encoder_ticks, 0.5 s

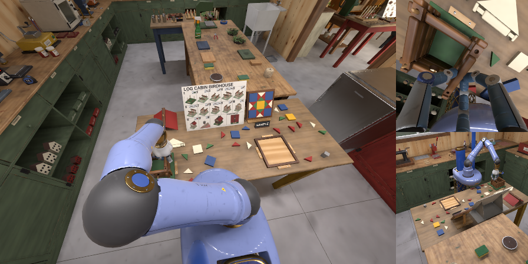R joints -100 43 -70 124 55 54 85, 316 266 126, -3 3 -100, 2 -100 -3, 9, tips 0 -18 145, 5 8 141, -5 8 142. Torso joints 596. Base. Head -8 55. Camera 11 141 769, 57 -8 -82, -14 -99 0
905,2532,1251,3462,2673,2666,3019,9,0,-18,145,5,8,141,-5,8,142,596,0,0,2048,1957,2674

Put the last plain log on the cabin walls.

924,2544,1278,3466,2696,2650,3002,18,0,11,128,-17,-9,119,18,-10,119,596,0,0,2048,1956,2674
